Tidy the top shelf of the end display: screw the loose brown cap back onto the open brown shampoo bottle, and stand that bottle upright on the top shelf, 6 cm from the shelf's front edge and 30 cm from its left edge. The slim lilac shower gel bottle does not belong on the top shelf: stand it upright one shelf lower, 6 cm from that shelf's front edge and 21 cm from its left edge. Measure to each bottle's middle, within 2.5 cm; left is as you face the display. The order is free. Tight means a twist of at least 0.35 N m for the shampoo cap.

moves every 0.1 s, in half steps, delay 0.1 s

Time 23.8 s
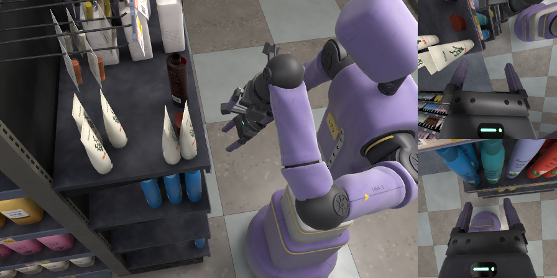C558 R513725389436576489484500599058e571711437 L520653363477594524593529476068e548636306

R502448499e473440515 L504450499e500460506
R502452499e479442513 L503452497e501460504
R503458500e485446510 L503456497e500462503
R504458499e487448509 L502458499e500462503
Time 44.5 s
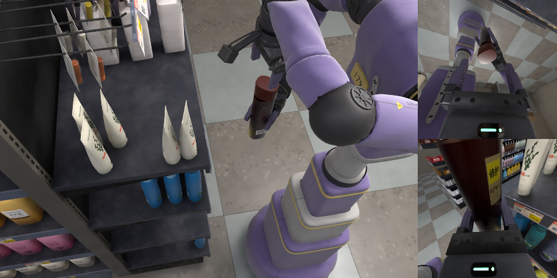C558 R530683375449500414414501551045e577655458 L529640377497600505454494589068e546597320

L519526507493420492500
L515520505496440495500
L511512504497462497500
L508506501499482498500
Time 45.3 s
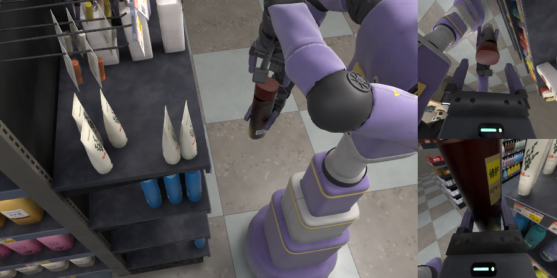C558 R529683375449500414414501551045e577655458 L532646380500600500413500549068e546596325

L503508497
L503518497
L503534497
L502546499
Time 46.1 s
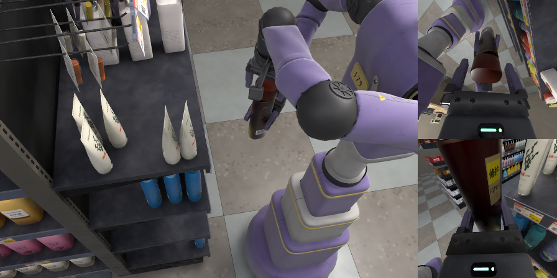C558 R529683375449500414414501551045e577655458 L532660380501600500413500549068e543603325

L503508497501502502460
L503502497500500500460
L503500497500500500460
L502498499500500500471
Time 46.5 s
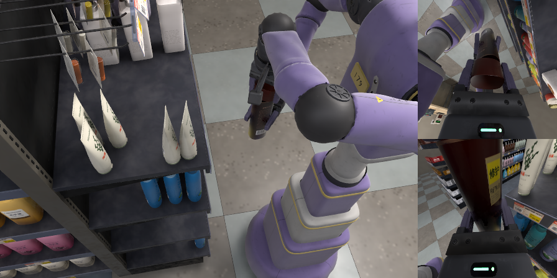C558 R529684375449500414414501551045e577655458 L532661379500600500413500550049e543603325

hold
L503500497498504501500
L503500497500528503500
L502498496501558502500
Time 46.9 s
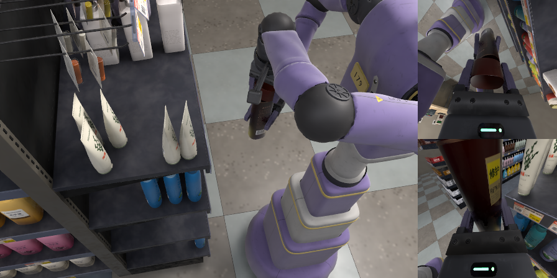C558 R529683375449500414414501551045e577655458 L532661380500600500418500558049e543603325

L502500496500584500500
L502500496500600500500
L502500496498608501500
L505500496498610501500
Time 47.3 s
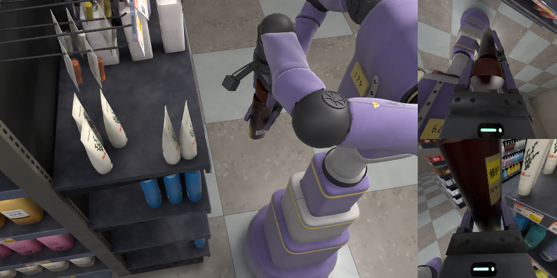C558 R529683375449500414414501551045e577655458 L531661379500600501477499597049e542606324

L505500496498610501500
L505500496498610501500
L505500496498608501500
L503500495498608501500
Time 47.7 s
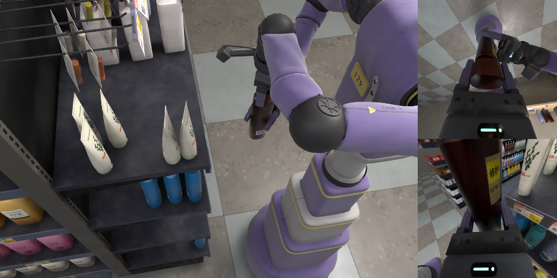C558 R529683375449500414414500551045e577655457 L532662380500600501548499588049e542609324

L503500495498610501500
L505500493497610503500
L505500493497610503500
L502500493497610503500
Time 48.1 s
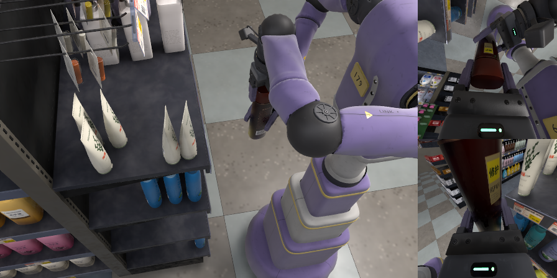C558 R529684374449500414414500551045e577655457 L532662380501600502599499514049e541612324

L502500493497610503500
L502498496497608503500
L502500496500608503500
L503500497500610503500
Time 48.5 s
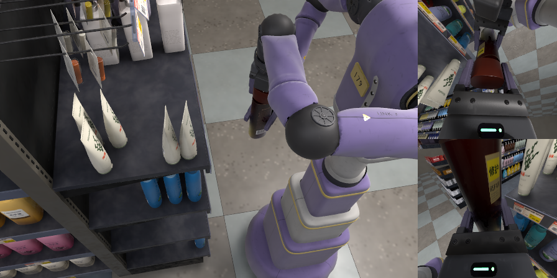C558 R529684375449500414414501551045e577655458 L532662379501600501577500436049e541613324

L502500496498610501500
L503500497498610501500
L503500497498608501500
L503500497498606501500
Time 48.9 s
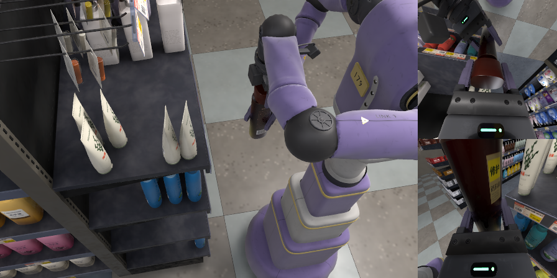C558 R529683375449500414414502551045e577655458 L532662379500600501505501400049e541615323

L503500497497602500500
L502500496497598500500
L502498496497584500500
L503498497498564501500
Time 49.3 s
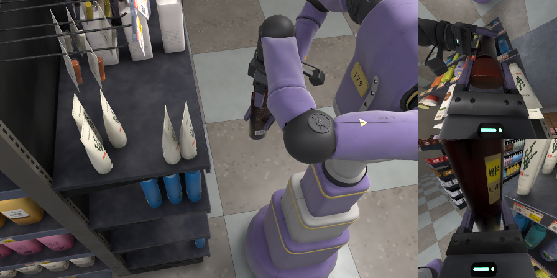C558 R529683375448500415415502552045e577655457 L532662379501600501444501417049e541616323

L504500499498538501500
hold
hold
hold
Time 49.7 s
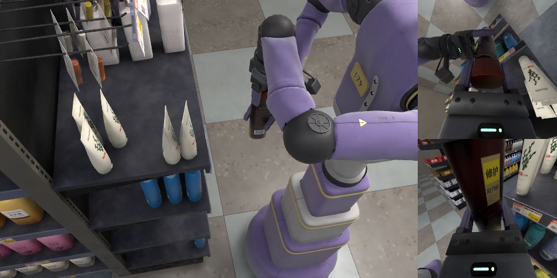C558 R529684375447500415415501553046e578655457 L532662380501600501429501430049e541616324

L503498497498506501519
hold
R507496496501494502500
hold
hold
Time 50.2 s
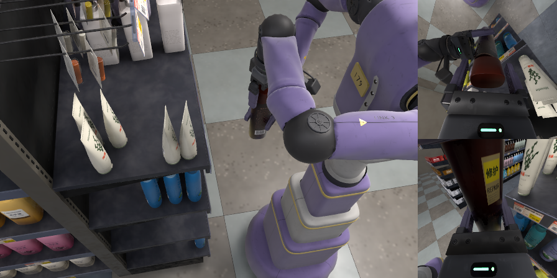C558 R530683375449500414414500551046e577655458 L532662379500600500427500431068e541616324

hold
L505494496
L503486497
L503472497
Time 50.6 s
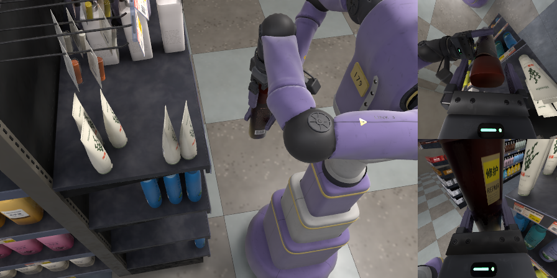C558 R530683375449500414414500551046e577655458 L532661379500600500427500432068e541615324

L502458493
L498454483
L492460467
R498498504500502500500 L487472448
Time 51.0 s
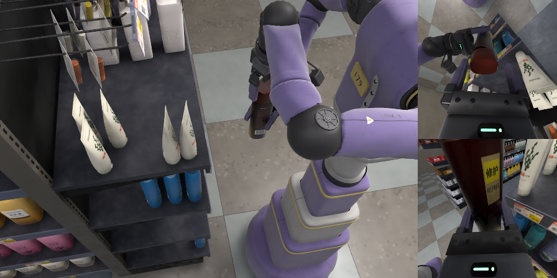C558 R530683375449500414414501551045e577655458 L531652376500600500427500432068e542611321

R491496514500508500500 L481486429
R479494531501516502500 L477494422e517498440
R468492554501526502500 L478496423
R461490571500532500500 L482496436
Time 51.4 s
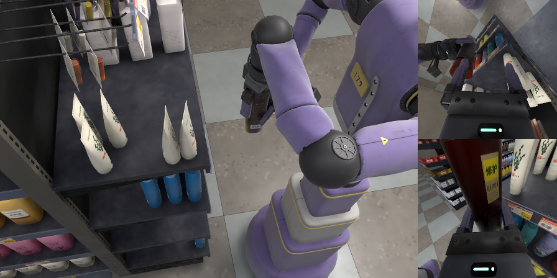C558 R525683382440500420420500560045e579652460 L525650360500600501427501432068e545610308

R458488579500536500500 L489498457
R456486581500538500500 L495498476
R453488580498538501500
R454490578498536501500 L502500496
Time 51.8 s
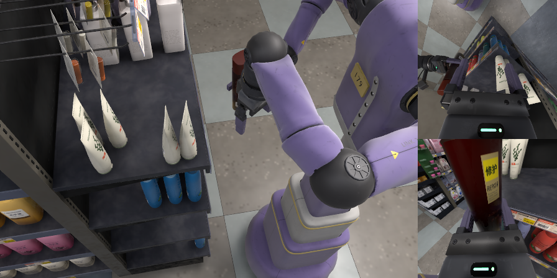C558 R516680398423500436436501577045e582648463 L523649354500600500427501432068e547611304

R456488578500536500500
R459490578503538500500
R460492579501538502500
R459492578500536500500
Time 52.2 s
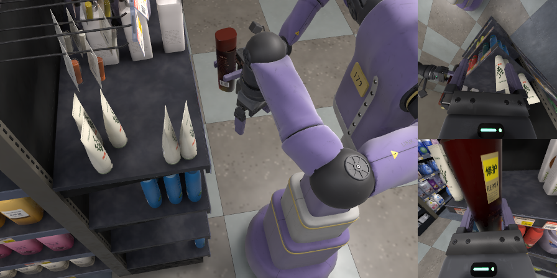C558 R505679418408500462462500592045e583644464 L523650354500600500427500432068e547611304

R454488572500534500500
R446490557500530500500
R438494533500520500500
R430500511500512500500
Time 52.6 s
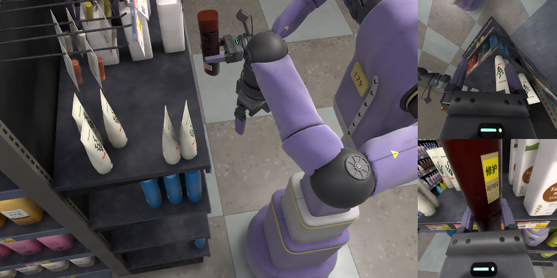C558 R493677430402500481481501598045e581648462 L523650354500600500427500432068e547611304

R424504495
R426506485
R432506485
R448508489
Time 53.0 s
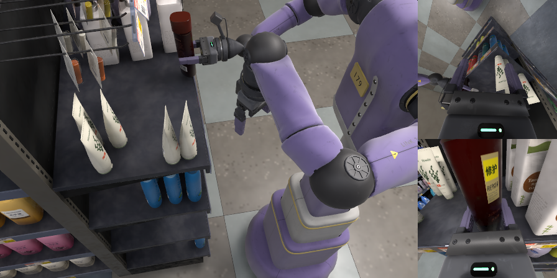C558 R475679428401500483483501599045e572658454 L523650354500600500427500432068e547611304

R468512494
R486510496
R497506497
R503502497
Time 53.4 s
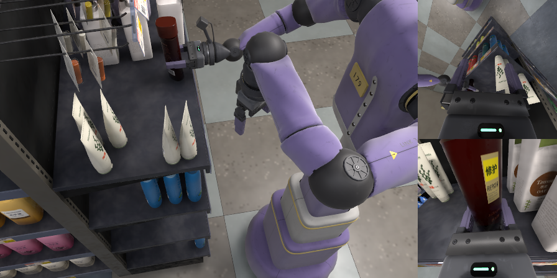C558 R470682428401500483483501599045e567660450 L523650354500600500427500432068e547611304

hold
hold
hold
hold
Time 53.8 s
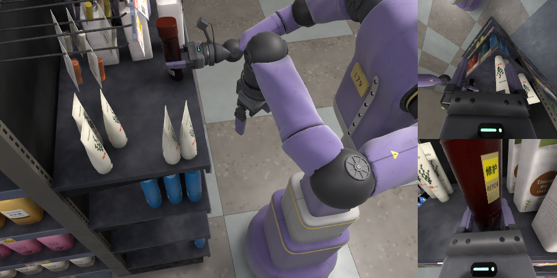C558 R470682428401500484484500599045e567660450 L523650354500600500427500432068e547611304

hold
L502498499
hold
hold
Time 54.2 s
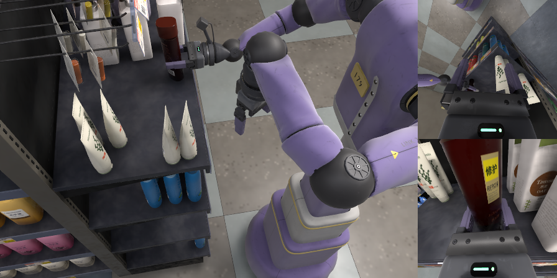C558 R470682428401500484484501599045e567660450 L523649354500600500427500432068e547611304

hold
R503500497502500499523
hold
hold
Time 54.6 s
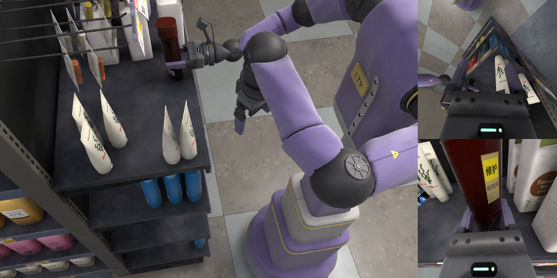C558 R470682428401500484484500599045e567660450 L523649354500600500427500432068e547611304

hold
hold
hold
R510498496
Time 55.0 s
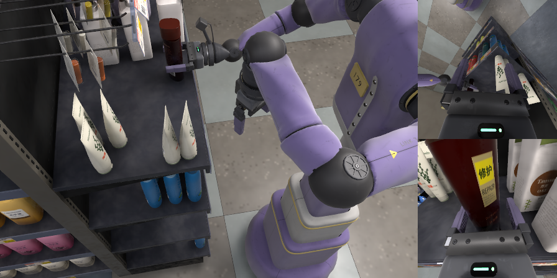C558 R470682428401500484484500599068e567660450 L523649354500600500427500432068e547611304

R517498498
R531496502
R548494506
R563492509
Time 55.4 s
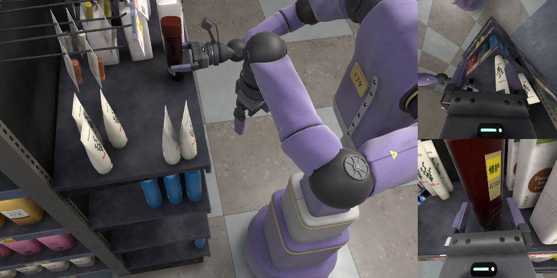C558 R476682429401501484484500599068e572659453 L523649354500600500427500432068e547611304

R574490512
R579488511
R577486510
R563488509
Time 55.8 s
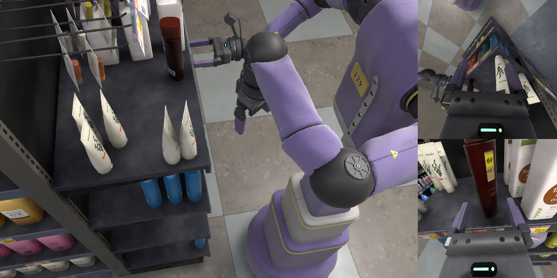C558 R493680431401501484484500599068e582650462 L523649354500600500427500432068e547611304

R542492506
R523494502
R510496499
hold
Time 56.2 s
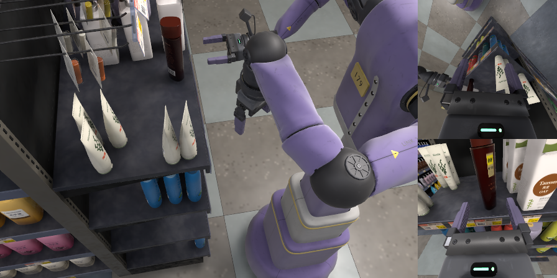C558 R498679432401501484484500599068e584646464 L523649354500600500427500432068e547611304

R504498499
hold
hold
hold
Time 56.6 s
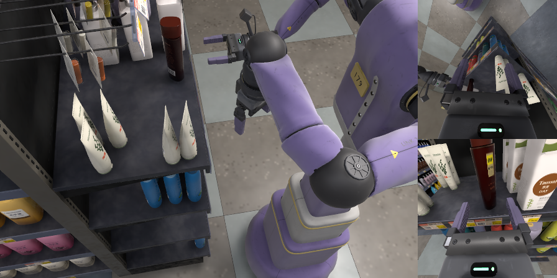C558 R498679432401500484484500599068e584646464 L523649354500600500427500432068e547611304

hold
hold
hold
hold
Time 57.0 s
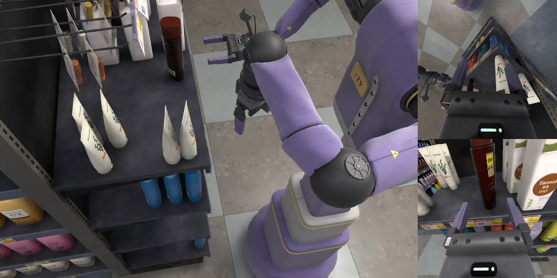C558 R498679432401500484484500599068e584646464 L523649354500600500427500432068e547611304

done
